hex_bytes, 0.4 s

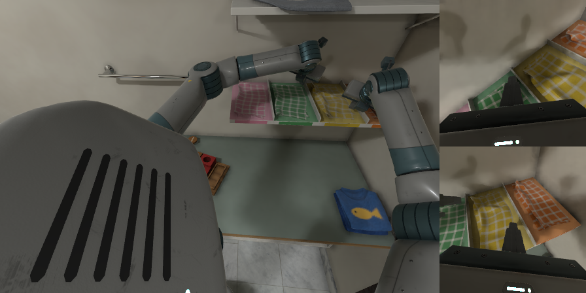R 487 435 641, 29 68 67, 83 17 -53, 0. L 356 435 837, 31 69 66, 82 15 -55, 0. Base. Camera 834, -2 71 71, 100 3 0

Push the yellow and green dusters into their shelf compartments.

81085B86584A7D9883FFF7EC7DE85B88D7F986BFFF800800800
